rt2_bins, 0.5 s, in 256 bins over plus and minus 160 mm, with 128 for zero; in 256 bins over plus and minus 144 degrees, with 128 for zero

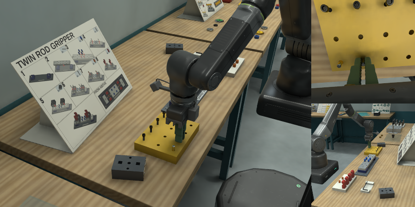R 321 496 45, 0 0 -100, 0 -100 0, 7. Base. Camera 53 1173 616, 39 -75 -53, -88 -47 1

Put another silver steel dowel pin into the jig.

0 132 113 154 128 128 128 255 128 128 128
